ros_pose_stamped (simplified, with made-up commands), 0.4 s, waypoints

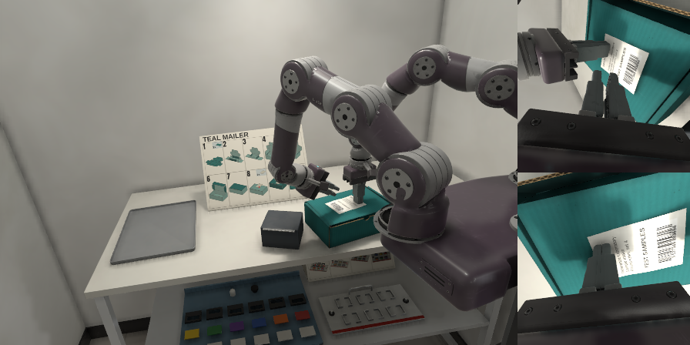R 450 34 92, 1 1 -100, 0 100 1, 0. L 444 135 155, 15 -81 -56, 0 57 -82, 9. Base. Camera -389 625 659, 87 -26 -41, -32 -94 -9
right_pose: {position: {x: 0.4498, y: 0.0336, z: 0.0918}, orientation: {x: -0.002, y: 1.000, z: 0.003, w: 0.006}}
right_gripper: {position: 0.0000}
left_pose: {position: {x: 0.4440, y: 0.1346, z: 0.1551}, orientation: {x: -0.036, y: 0.883, z: -0.463, w: 0.066}}
left_gripper: {position: 0.0094}
base: {forward: 0.0000, left: 0.0000, turn_left: 0.000}

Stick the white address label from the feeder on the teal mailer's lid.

right_pose: {position: {x: 0.4501, y: 0.0648, z: 0.1077}, orientation: {x: -0.002, y: 1.000, z: -0.001, w: -0.003}}
right_gripper: {position: 0.0047}
left_pose: {position: {x: 0.4320, y: 0.1979, z: 0.1815}, orientation: {x: -0.031, y: 0.889, z: -0.453, w: 0.058}}
left_gripper: {position: 0.0097}
base: {forward: 0.0000, left: 0.0001, turn_left: 0.000}
